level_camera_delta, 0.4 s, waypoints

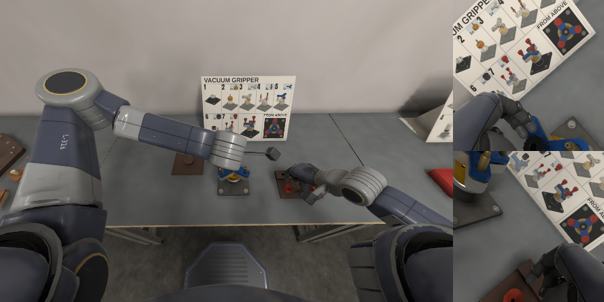R 244 524 246, 0 100 0, -39 0 92, 27, tips 15 18 124, 15 76 126, 6 44 74, -10 40 66, -22 39 59. L 28 442 295, 1 100 0, -9 0 -100, 35, tips 15 -22 124, 23 -71 125, 7 -72 125, -10 -40 66, -21 -39 59. Base. Head 0 52. Camera 588, 0 79 61, 100 0 0

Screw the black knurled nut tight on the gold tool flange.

R500500500500500500499t500500500i500500500m500500500r500500500l500500500 L500501500500430501500t499501500i500500500r500500500l501500500 B500500500
